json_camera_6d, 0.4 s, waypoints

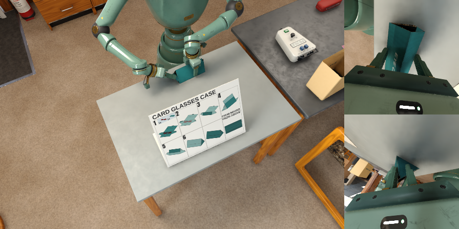R 0 -205 1428, 78 15 61, -59 -16 79, 22. L 111 -256 1471, 6 47 88, 46 77 -44, 71. Base. Camera 1201, -6 -47 -88
{"right": {"position": [0.000, -0.205, 1.428], "rotation": [-0.218, 0.975, 0.040, -0.592, -0.165, 0.789], "gripper": 0.022}, "left": {"position": [0.111, -0.256, 1.471], "rotation": [0.887, -0.430, 0.168, 0.458, 0.771, -0.443], "gripper": 0.071}, "base": [0.000, 0.000, 0.000]}

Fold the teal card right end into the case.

{"right": {"position": [0.002, -0.207, 1.430], "rotation": [-0.218, 0.975, 0.041, -0.592, -0.165, 0.789], "gripper": 0.022}, "left": {"position": [0.111, -0.254, 1.473], "rotation": [0.886, -0.431, 0.171, 0.460, 0.770, -0.442], "gripper": 0.070}, "base": [0.000, 0.000, 0.000]}
